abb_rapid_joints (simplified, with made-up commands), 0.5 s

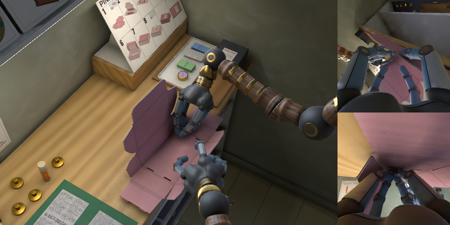R joints -27 20 41 79 34 -103 -142, 661 -60 826, -1 74 -68, -72 46 52, 0, tips 0 -6 179, 8 4 180, -3 11 181, -11 1 179. L joints 87 47 -132 118 37 -24 -5, 540 49 882, 51 -69 -51, -31 41 -86, 63, tips 0 43 179, 40 0 178, 0 -40 178, -40 0 179. Torso joints 458. Base. Camera 269 737 1983, 32 -56 -77, -85 -53 4
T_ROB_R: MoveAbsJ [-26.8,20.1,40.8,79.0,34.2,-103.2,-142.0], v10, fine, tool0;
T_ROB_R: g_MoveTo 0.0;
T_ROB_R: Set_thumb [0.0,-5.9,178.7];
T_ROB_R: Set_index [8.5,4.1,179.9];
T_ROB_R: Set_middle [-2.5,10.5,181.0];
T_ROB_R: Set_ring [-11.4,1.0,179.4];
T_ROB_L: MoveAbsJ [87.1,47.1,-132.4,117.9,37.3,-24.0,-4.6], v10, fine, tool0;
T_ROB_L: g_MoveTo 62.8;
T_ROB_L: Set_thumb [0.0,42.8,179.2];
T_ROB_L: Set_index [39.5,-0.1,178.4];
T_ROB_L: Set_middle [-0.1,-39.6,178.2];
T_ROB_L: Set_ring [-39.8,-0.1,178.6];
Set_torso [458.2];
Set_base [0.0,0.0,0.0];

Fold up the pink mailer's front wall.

T_ROB_R: MoveAbsJ [-26.9,19.7,40.8,78.5,34.0,-102.7,-142.4], v20, fine, tool0;
T_ROB_R: Set_thumb [0.0,17.8,162.3];
T_ROB_R: Set_index [-27.3,-0.2,152.6];
T_ROB_R: Set_middle [-0.1,-27.3,152.7];
T_ROB_R: Set_ring [23.0,-0.4,154.3];
T_ROB_L: MoveAbsJ [82.0,47.2,-127.4,114.9,40.7,-23.5,-5.5], v80, fine, tool0;
T_ROB_L: g_MoveTo 42.3;
T_ROB_L: Set_thumb [0.0,32.6,176.9];
T_ROB_L: Set_index [39.8,-0.2,178.5];
T_ROB_L: Set_middle [-0.1,-39.9,178.3];
T_ROB_L: Set_ring [-39.7,0.0,178.4];
Set_base [-0.2,-0.1,0.0];
